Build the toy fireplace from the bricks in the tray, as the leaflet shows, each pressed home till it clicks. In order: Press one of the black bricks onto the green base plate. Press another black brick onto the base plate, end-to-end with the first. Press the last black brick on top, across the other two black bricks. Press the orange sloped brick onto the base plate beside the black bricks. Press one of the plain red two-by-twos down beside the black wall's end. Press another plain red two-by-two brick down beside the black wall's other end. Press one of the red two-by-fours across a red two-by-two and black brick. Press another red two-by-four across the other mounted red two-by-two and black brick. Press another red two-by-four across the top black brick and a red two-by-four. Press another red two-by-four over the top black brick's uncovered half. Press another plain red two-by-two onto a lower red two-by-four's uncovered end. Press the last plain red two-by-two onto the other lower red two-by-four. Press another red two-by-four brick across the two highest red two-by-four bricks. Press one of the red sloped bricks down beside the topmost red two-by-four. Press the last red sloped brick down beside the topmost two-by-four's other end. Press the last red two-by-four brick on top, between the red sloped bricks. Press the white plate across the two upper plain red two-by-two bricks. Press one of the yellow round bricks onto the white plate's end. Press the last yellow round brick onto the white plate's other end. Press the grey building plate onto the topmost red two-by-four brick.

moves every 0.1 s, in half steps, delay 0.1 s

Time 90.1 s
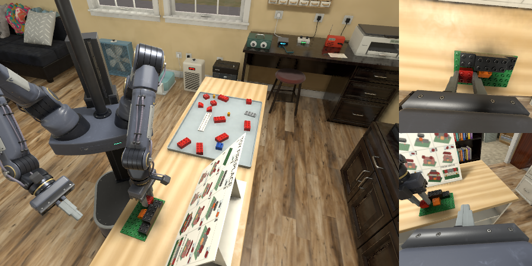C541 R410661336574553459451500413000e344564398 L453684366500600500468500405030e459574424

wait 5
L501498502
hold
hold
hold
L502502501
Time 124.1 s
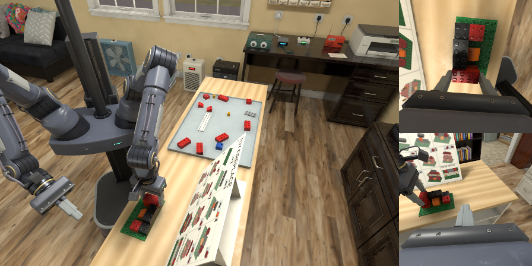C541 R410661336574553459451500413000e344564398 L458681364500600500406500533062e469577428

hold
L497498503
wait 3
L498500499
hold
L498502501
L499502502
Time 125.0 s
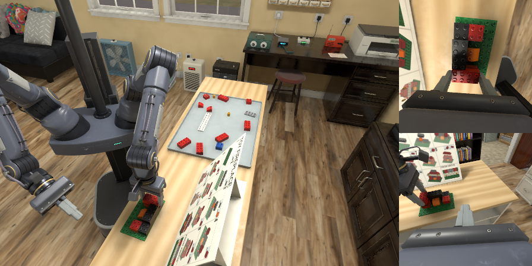C541 R410661336574553459451500413000e344564398 L457681364500600500406500533062e469577427

L499504502
L499506502
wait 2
L499500502
L499496502
L501496502
L502496501
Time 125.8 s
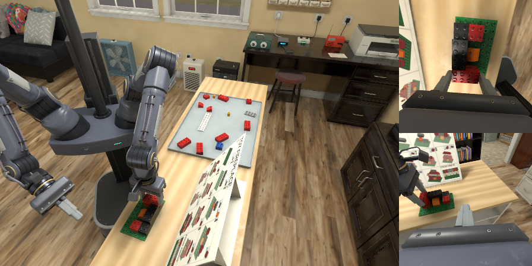C541 R410661336574553459451500413000e344565398 L457681364500600500406500533062e468577427

hold
L499502502
L499504502
L499504502
hold
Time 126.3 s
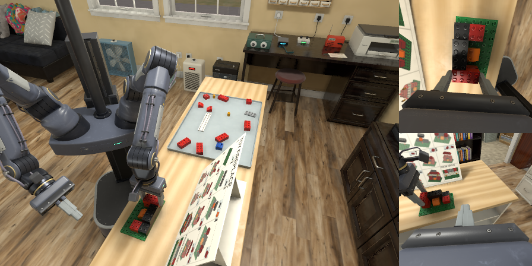C541 R410661336574553459451500413000e344564398 L458681364500600500406500533062e469577427

hold
L500506500
L500508500
L499512502
L499514502
L499518502
L499520502
L499520502
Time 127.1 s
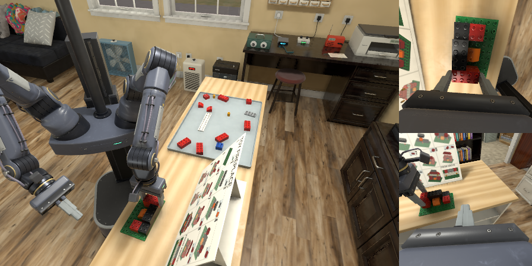C541 R410661336574553459451500413000e344565398 L458682364500600500406500533062e469578427

L499520502
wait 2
L499516502
L499512502
L499508502
L499502502
L499500502
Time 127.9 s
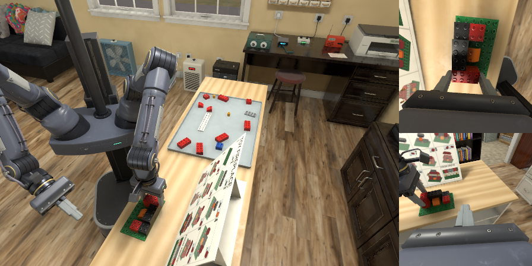C541 R410661336574553459451500413000e344565398 L458682364500600500406500533062e469578427

L499496502
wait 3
L499498502
L499500502
hold
hold
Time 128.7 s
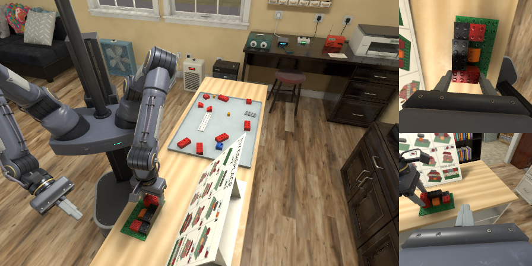C541 R410661336574553459451500413000e344564398 L458682364500600500406500533062e469577427

hold
L499500502500500500514
L499500502500500500510
hold
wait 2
L498498501
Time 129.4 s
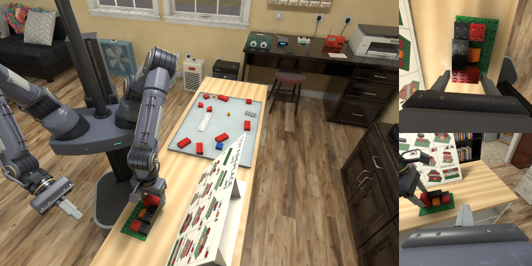C541 R410661336574553459451500413000e344564398 L458682364500600500406500533072e469578427

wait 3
L501476502
L505456506
L515450526498492499500
L531460549500486500500
L544476568500480500500
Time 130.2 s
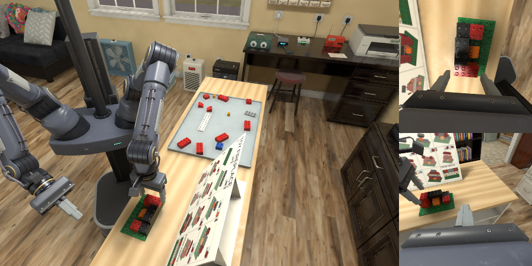C541 R410661336574553459451500413000e344564398 L459675366500600500405500531072e469573431

L549492578500478500500
L550500582500478500500
L549500584500478500500
L549500584502478501500
L548498582502478501500
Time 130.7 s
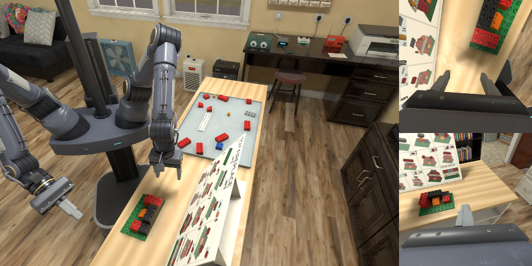C541 R410661336574553459452500413000e344565398 L473672387500600499401500511072e472565449

L549498584500476500500
L550496582500476500500
L551496580501478498500
L549496578501478498500
L553496579500476500500
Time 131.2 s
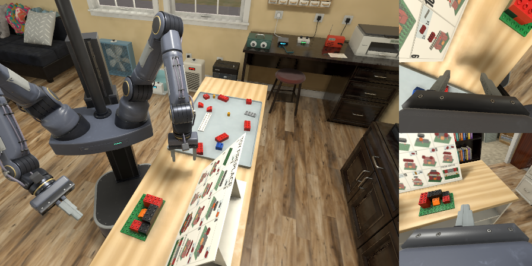C541 R410661336574553459452500413000e344565398 L486672409500600499401500490072e472559464

L556498578502476501500
L559500575502478501500
L562502571500478500500
L566500571500478500500
L568498571501478498500
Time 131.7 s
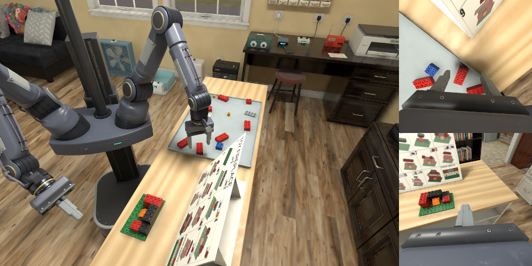C541 R410661336574553459452500413000e344565398 L502672429500600500405500468072e471557474

L567496569501478498500
L567496567500476500500
L567498567500476500500
L565502568500478500500
L547516552501484498500e527516506
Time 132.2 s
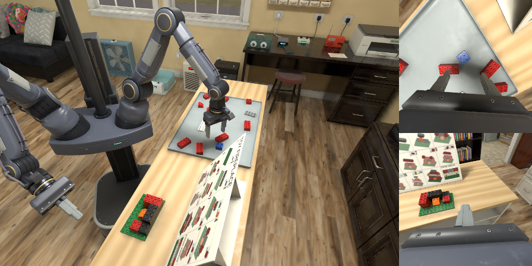C541 R410661336574553459451500413000e344565398 L521672448500600500414499448072e473559477

L527530534501490498500
L512534516
L503528505500498500500
L498514501
hold
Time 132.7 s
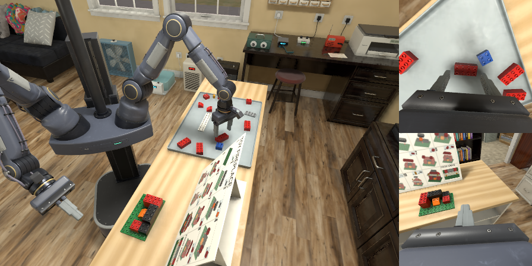C541 R410661336574553459451500413000e344565398 L529679456500600500419500441072e480563477

hold
hold
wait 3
L496498499
hold
hold
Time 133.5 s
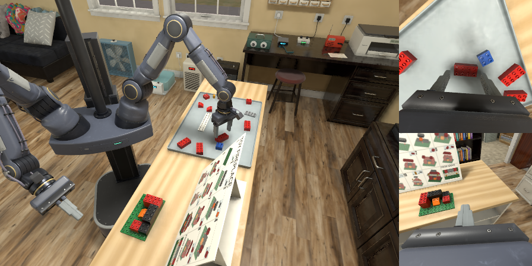C541 R410661336574553459451500413000e344564398 L529680456500600500419500441072e480563477

hold
L499508502
L499518502
L499526502
L498526499
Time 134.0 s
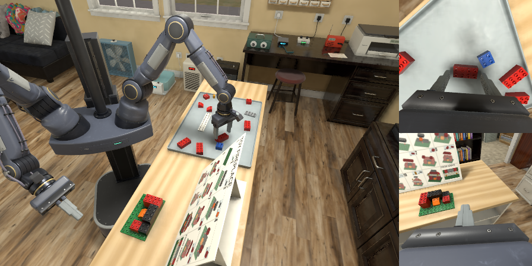C541 R410661336574553459451500413000e344565398 L529682455500600500419500441072e481564476

L498522499
L498514501
L498506501
hold
hold
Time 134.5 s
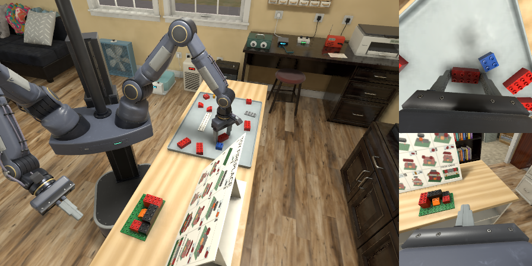C541 R410661336574553459451500413000e344564398 L529687455500600500419500441072e484567475

L498498501500500500460
L498498501500500500460
L499498502500500500460
hold
L498498501
L498498501501500498490
L498498501501500498490
L498498501500500500490
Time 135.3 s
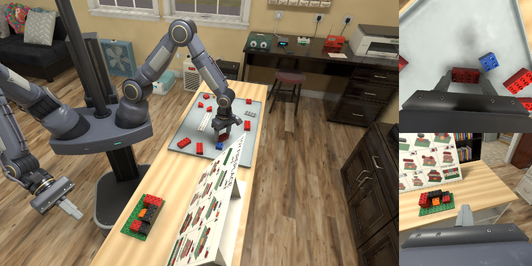C541 R410661336574553459451500413000e344564398 L529687455500600500419500441062e484567475

hold
hold
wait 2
L498474501
L496448499
L485428489500504500500
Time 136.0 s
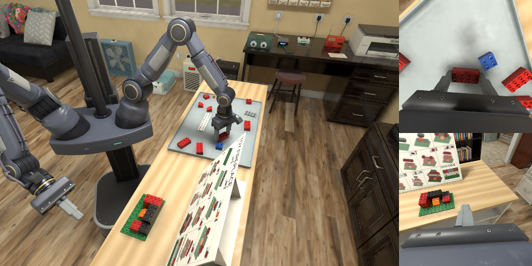C541 R410661336574553459451500413000e344565398 L529684455500600500419500441062e483566475

L471424479500508500500
L452450458500512500500
L437480439500518500500
L432494429500520500500
L428496428500520500500
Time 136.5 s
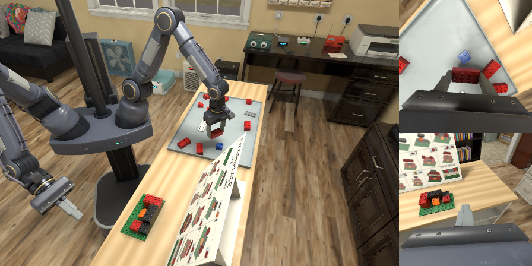C541 R410661336574553459451500413000e344565398 L518671444500600500413500450062e473558478

L429496430499520502500
L426496427498520501500
L426498429498520499500
L428496428500520500500
L434496423500520500500
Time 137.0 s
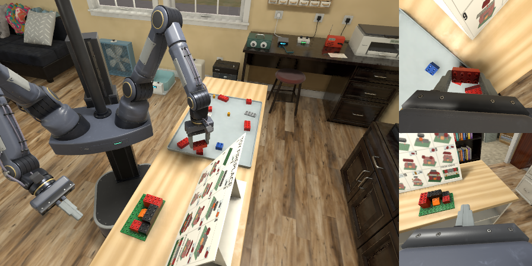C541 R410661336574553459451500413000e344564398 L498671424500600500405500468062e470557474

L443496420500518500500
L445498412499520502500
L447498413499520502500
L447496415498520499500
L447496415498520499500
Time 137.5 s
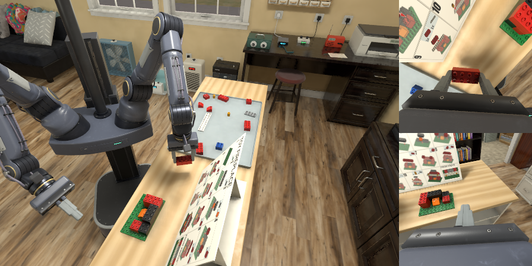C541 R410661336574553459451500413000e344564398 L483670401500600500401500486062e472560461

L447498413500520500500
L448500411500520500500
L449500409498520499500
L451498414498520499500e495534436
L449496413500520500500
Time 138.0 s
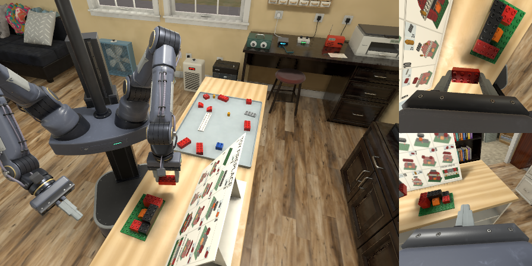C541 R410661336574553459451500413000e344564398 L470670376500600500400500505062e471567443

L451496414500518500500
L449496415498520499500
L447496419498520499500
L446496416498520499500
L449500420498518499500
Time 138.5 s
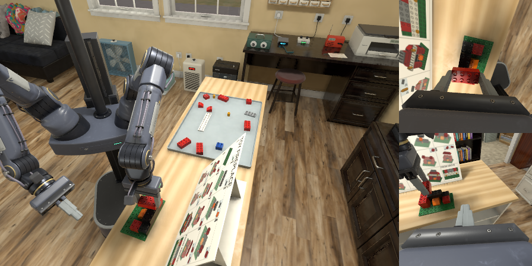C541 R410661336574553459451500413000e344564398 L456669353500600500403500523062e466577425

L462522440500514500500
L480542464500508500500
L494544486
L501532498
L503518503
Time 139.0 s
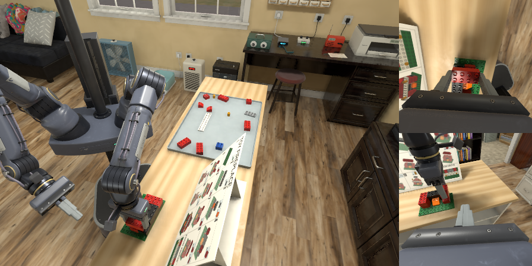C541 R410661336574553459451500413000e344564398 L449677340500600501405500532062e460588413

hold
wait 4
L501498504
hold
hold
hold
